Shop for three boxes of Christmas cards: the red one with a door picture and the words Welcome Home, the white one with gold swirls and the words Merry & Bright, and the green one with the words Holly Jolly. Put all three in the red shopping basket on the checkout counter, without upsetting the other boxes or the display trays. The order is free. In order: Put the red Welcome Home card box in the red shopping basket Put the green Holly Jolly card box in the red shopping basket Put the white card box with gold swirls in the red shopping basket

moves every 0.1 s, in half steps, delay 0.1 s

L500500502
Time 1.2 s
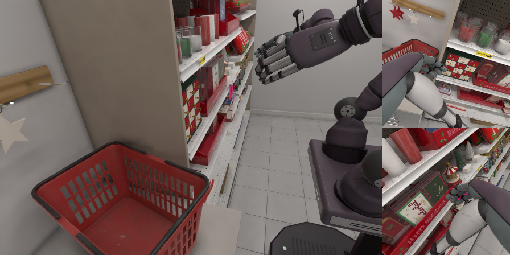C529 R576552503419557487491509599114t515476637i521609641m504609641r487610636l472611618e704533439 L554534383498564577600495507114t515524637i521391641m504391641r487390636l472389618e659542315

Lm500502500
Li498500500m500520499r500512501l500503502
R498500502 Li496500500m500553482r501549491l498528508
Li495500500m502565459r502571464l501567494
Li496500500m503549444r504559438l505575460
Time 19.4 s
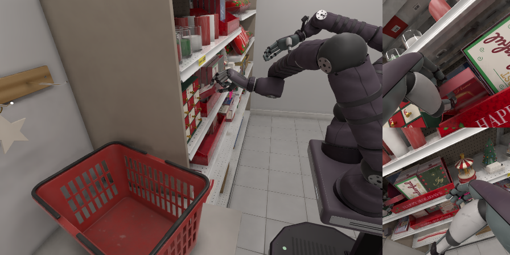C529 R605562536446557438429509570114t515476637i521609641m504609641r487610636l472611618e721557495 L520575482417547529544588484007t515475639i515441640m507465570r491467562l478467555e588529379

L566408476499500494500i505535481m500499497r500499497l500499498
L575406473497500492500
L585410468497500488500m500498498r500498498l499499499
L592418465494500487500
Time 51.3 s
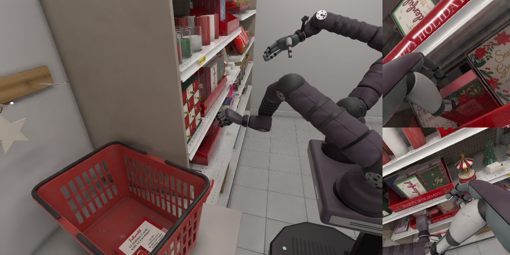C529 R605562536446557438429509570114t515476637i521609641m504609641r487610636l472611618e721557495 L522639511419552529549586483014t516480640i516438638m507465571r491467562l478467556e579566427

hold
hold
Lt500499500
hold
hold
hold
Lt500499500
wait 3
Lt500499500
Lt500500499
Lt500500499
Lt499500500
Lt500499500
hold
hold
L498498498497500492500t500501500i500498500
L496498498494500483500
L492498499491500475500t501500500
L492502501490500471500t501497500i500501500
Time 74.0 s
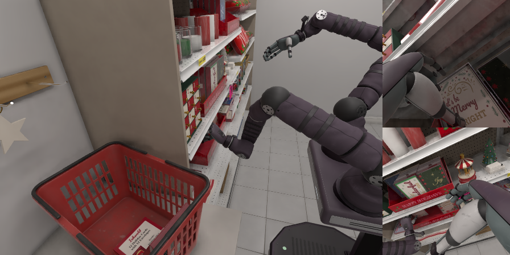C529 R605562536446557438429509570114t515476637i521609641m504609641r487610636l472611618e721557495 L492636483407521532520598493070t514517640i515399640m506465580r491468570l478468562e563573417

L467502508
L480510504
L494514501
L502512498
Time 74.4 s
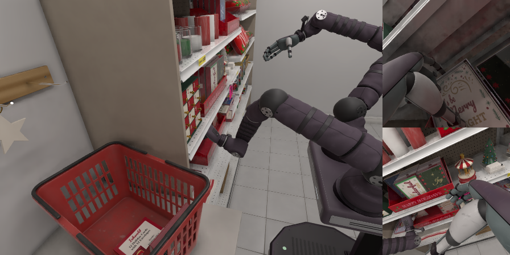C529 R605562536446557438429509570114t515476637i521609641m504609641r487610636l472611618e721557495 L487637485408521531520598493071t514517640i515399640m506465580r491468570l478468562e562576417

L509506495
L519504492
L527502489
L533500488i501503501
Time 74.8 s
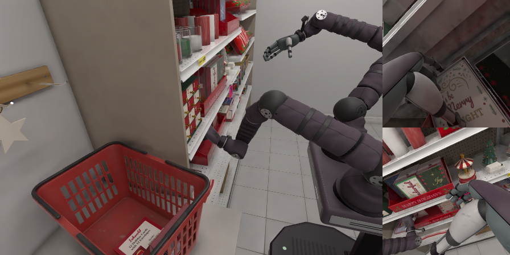C529 R605562536446557438429509570114t515476637i521609641m504609641r487610636l472611618e721557495 L488638484408521532520598493072t514517640i515396640m506465580r491468570l478468562e562576417

L535500486i501504501
L535500486i501505501
L535502486i500506501
L531500488500500502500i500506501
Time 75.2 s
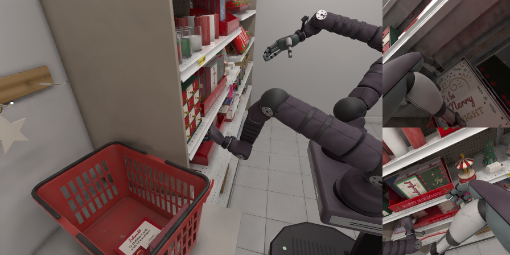C529 R605562536446557438429509570114t515476637i521609641m504609641r487610636l472611618e721557495 L493638482408521532520598493072t514517640i515396640m506465580r491468570l478468562e563574417

L523492491503500508500i500506501
L513482494504500514500i501506501
L515484494504500514500i501505501
L519490492503500512500
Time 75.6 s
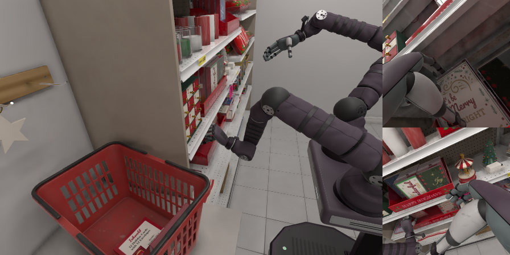C529 R605562536446557438429509570114t515476637i521609641m504609641r487610636l472611618e721557495 L497637481407517532516599494069t514517640i515401641m506465580r491468570l478468562e564574419

L527498489502500502500i500498500
L531502486499500492500i499496499
L533502486494500483500
L533502486491500477500
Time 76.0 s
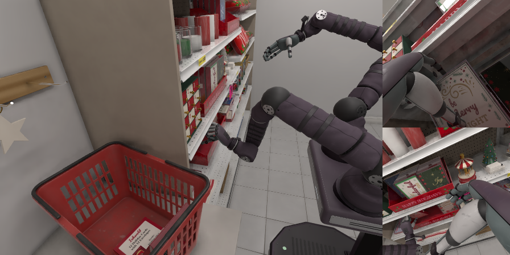C529 R605562536446557438429509570114t515476637i521609641m504609641r487610636l472611618e721557495 L501636480407516532515599495070t514518640i515399641m506465579r491468570l478468562e565572418

L525500489
L513500494497500488500
hold
L502500498m500500501
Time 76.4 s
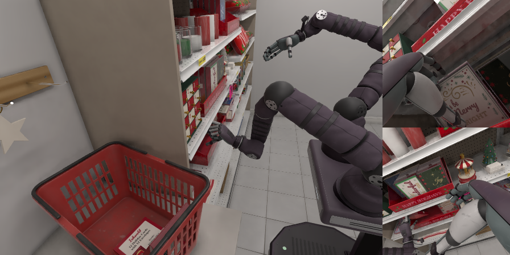C529 R605562536446557438429509570114t515476637i521609641m504609641r487610636l472611618e721557495 L504637479409526531524597492071t514517640i515399641m506465579r491468570l478468562e566568416

hold
hold
L505498495497500490500
L511498493494500483500t500496500i500505500
